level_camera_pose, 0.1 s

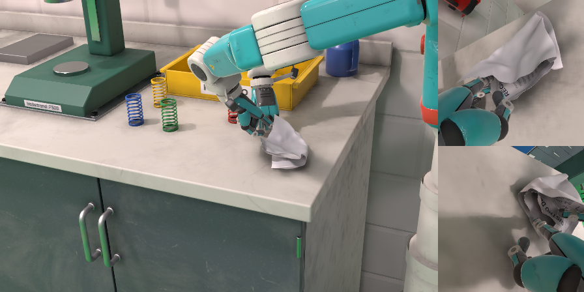R 78 477 995, -3 99 16, 12 17 -98, 0, tips 21 55 58, 17 98 60, 3 27 42, -7 24 39, -14 25 36. L 28 445 899, -17 98 -7, -90 -18 -39, 0, tips 21 -55 58, 18 -95 64, 3 -26 42, -6 -25 39, -14 -25 36. Camera 1324, -2 45 89, 100 4 0
R519619499497599516512517402000t500500500i500500500m500500500r500500500l500500500 L507611475483598493410482461000t500500500i500500500m500500500r500500500l500500500

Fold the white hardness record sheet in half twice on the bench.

R520620499497598518512518402000t500500499i500494507r501500501l501499500 L508611475483598493410482461000m500500501
